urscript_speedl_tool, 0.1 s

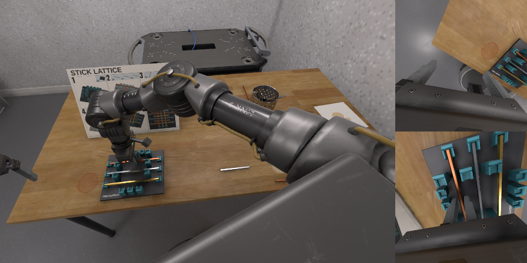R -254 633 352, 0 100 0, 12 0 -99, 16. L -530 490 189, 0 100 0, 90 0 44, 110. Base. Head -26 52. Camera 664, 0 79 61, 100 0 0

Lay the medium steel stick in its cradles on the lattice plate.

speedl(in_tool([0.017, 0.001, -0.122, 0.00, 0.00, 0.00]), a=5) # right
rq_move(218) # right
speedl(in_tool([0.000, 0.000, 0.000, 0.00, 0.00, 0.00]), a=5) # left
rq_move(0) # left
set_base([0.000, 0.000, 0.00])
set_head([0.00, 0.00])
